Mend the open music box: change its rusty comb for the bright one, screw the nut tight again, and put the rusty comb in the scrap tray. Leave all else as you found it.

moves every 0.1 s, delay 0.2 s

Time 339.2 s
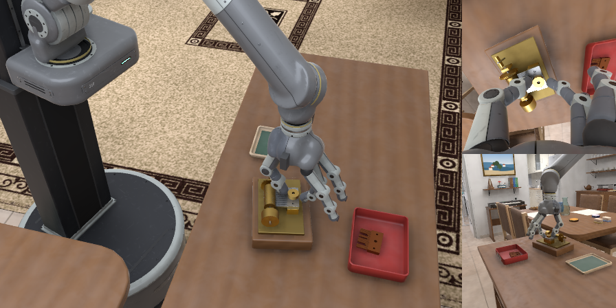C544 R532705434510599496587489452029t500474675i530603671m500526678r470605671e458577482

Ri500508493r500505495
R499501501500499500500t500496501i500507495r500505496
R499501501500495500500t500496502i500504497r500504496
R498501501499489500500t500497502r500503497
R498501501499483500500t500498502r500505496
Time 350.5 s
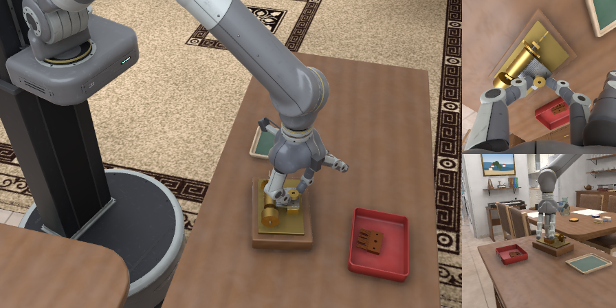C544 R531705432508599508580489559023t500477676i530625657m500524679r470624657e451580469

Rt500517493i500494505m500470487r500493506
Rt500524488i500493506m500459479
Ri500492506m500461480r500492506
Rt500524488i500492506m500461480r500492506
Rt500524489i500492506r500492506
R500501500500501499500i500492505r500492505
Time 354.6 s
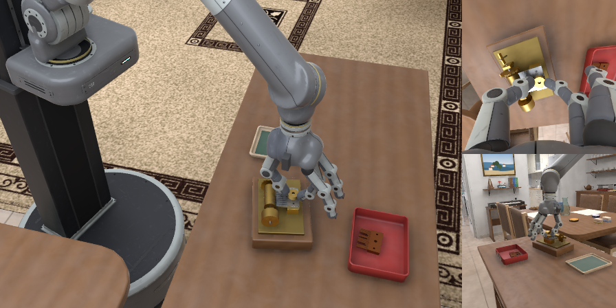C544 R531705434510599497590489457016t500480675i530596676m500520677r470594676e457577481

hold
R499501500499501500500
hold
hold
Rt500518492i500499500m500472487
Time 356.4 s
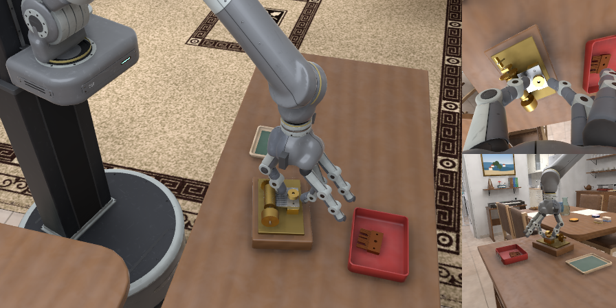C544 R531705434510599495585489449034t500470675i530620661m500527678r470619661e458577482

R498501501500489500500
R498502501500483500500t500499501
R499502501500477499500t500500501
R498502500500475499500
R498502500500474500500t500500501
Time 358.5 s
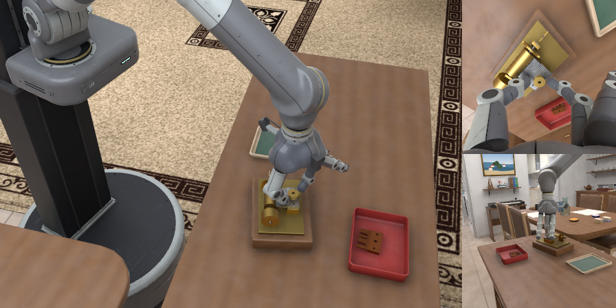C544 R531705432508599507580489558030t500472676i530625657m500525678r470625657e451580469

Rt500505500m500495500
R500502502m500501500
Rt500505500m500501499
Rt500504499m500492497
Rt500513495i500497503m500476491r500496503
Rt500522490i500493506m500463483r500493506
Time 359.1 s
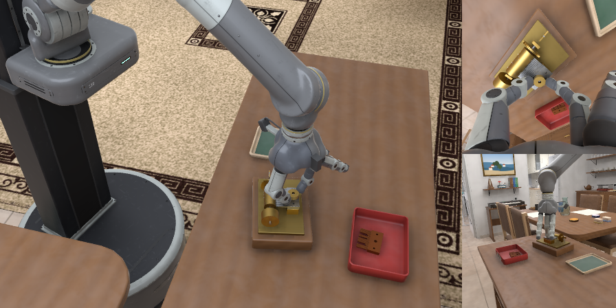C544 R531705432508599507580489558022t500478676i530625657m500523678r470625657e451580469

Rt500525488i500491508m500460480r500492507
Ri500492507r500492506
Ri500492506r500492506
Ri500492506m500462481r500492506
Rr500492505
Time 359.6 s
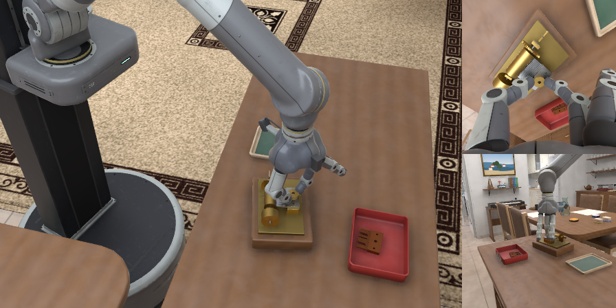C544 R532705432508599507581490558017t500479675i530616665m500520677r470615665e451580469

Ri500495503r500492505
Ri500498502r500496503
Rr500495503
R499501501500502499500i500497502r500496502
R499501501500505499500i500496502r500501499
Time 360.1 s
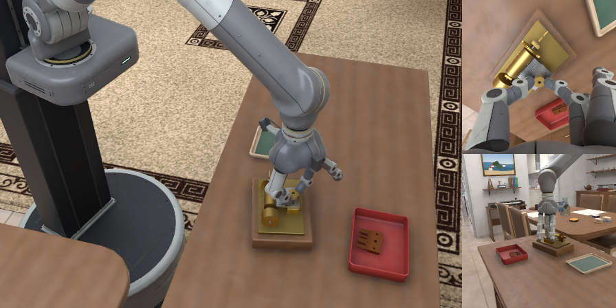C544 R532705432507599507581490558017t500479675i530608670m500520677r470607671e452580469

R499501501500509499500
R499501501501512500500
R499501501501513500500i500496502
R498501501500513500500
R498501501499512500500t500523490i500495502
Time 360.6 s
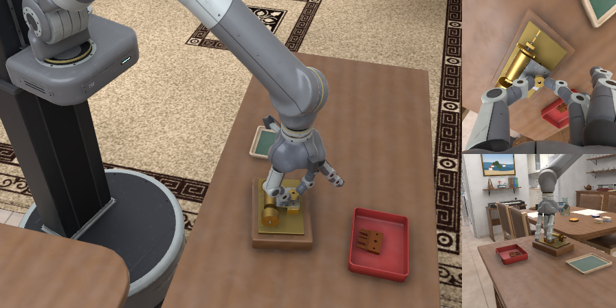C544 R531705432509599507589489545016t500480675i530603673m500519677r470602674e452580470

R499501501500512500500
R499501502500510499500i500497501m500462480
R499501502500507499500i500496502
R499501502500504500500
hold
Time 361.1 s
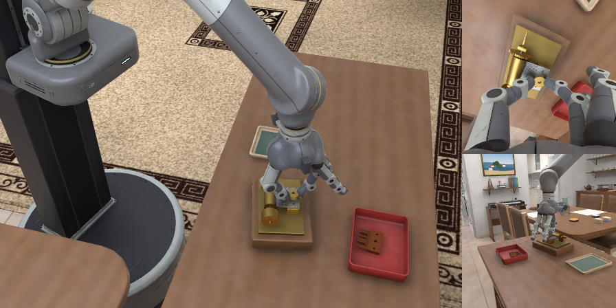C544 R531705433511599504596489524016t500480675i530597675m500520677r470603674e452578473

hold
R499501501500503500500
R499501501500506500500
R499501501500509500500
R499502501500511500500
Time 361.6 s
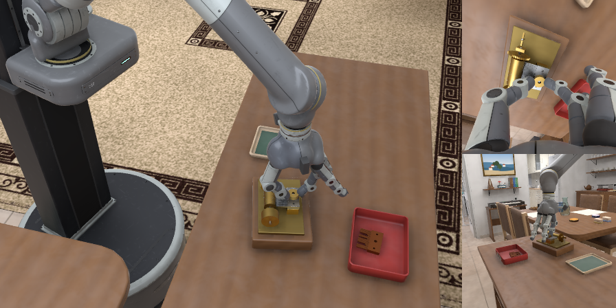C544 R531705433510599504597489519016t500480675i530594677m500519677r470603674e453578473

R499502501500512500500
R499502502500512500500
R499502502500512499500
R499502502500512499500
R499502502500510500500
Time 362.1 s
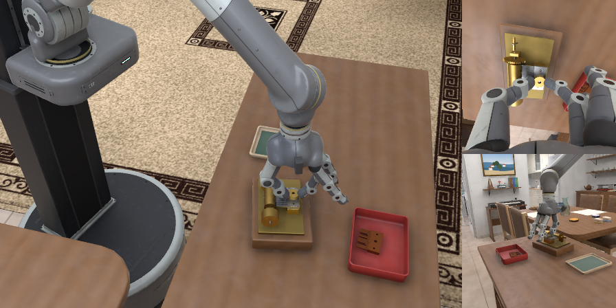C544 R531705433511599502599489498016t500480675i530594677m500519677r470603674e454578476

R499502502500507500500
R499502501500504500500
hold
hold
R499502502500503500500
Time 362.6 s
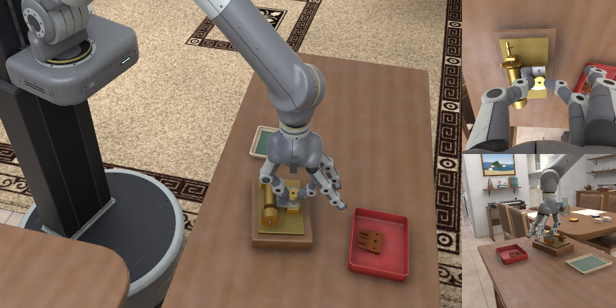C544 R531705433511599500598489485016t500480675i530594677m500519677r470603674e455577477

R499502502500506500500
R499501502500509499500
R499501501500511499500
R499501501500512500500
R499501502500513500500
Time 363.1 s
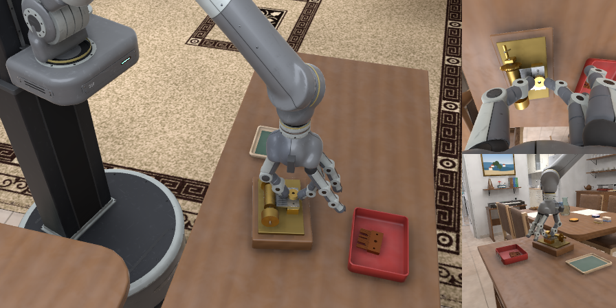C544 R531705434511599499596489475016t500480675i530594677m500519677r470603674e455577478

R499501502500513500500
R499501502500512500500
R499501501500510500500
R499501501500507500500
hold
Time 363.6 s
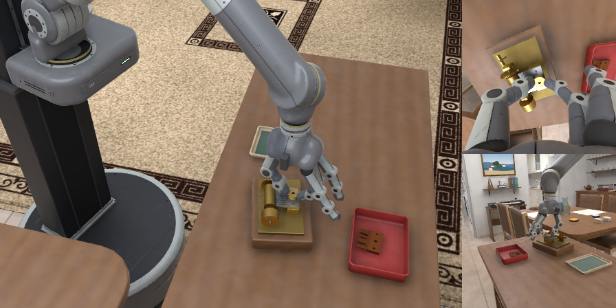C544 R531705434510599497588489453016t500480675i530594677m500519677r470603674e457577481

R499501501499501500500
hold
hold
Rt500517493m500470486r500504498
Rt500506498m500489497r500502499
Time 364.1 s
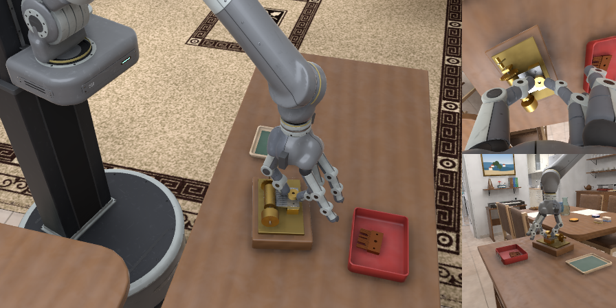C544 R531705434510599496586489449016t500480675i530594677m500519677r470603674e458577482

Rt500499500m500501500r500501500
Rt500498500m500502500r500498501
Rt500497500m500503500
Rt500496500m500503500r500498501
Rt500493501i500515492m500505500r500511493
Rt500491501i500522487r500514491
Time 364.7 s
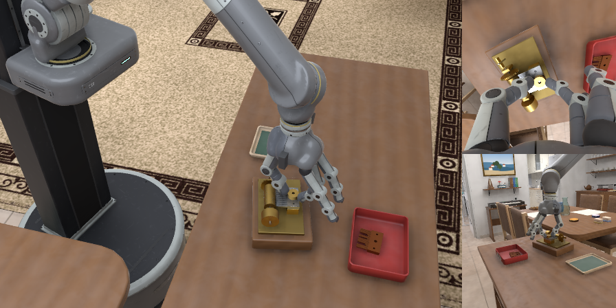C544 R531705434510599496585489449021t500478675i530594677m500522678r470603673e457577482

Rt500490502i500523486
R499501501t500491502i500516489r500508494
Rt500492502i500510492r500505496
Ri500506495r500505496
R499502501500499499500r500505496
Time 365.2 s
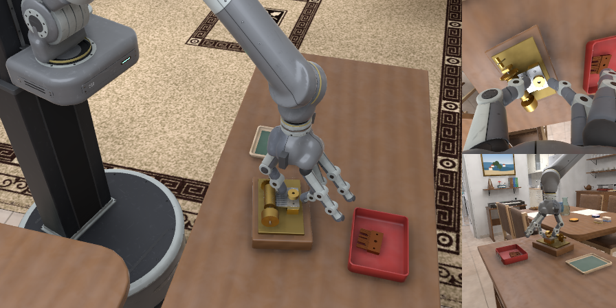C544 R531705434510599496585489449033t500471675i530618663m500527678r470614666e458577482

R498502501500495499500i500504496r500505496
R498502501500489500500r500505496
R498502501500482500500r500505495
R499502501500477500500t500498501i500504496
R499503499500475500500r500504496
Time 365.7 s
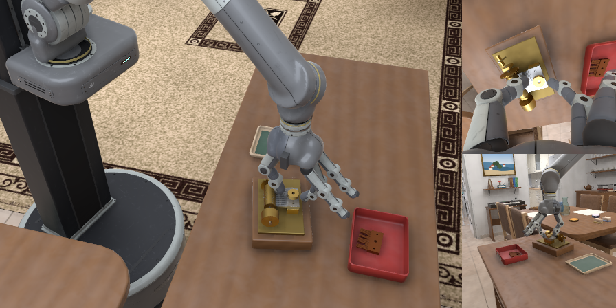C544 R531705434511599497589489456036t500468676i530622659m500527678r470621661e457577481

R499503499500474499500t500499501
R499503499500474499500
R498503499500475499500t500500501
R499503500500475499500t500500501i500504496r500505496
R499503500500474499500
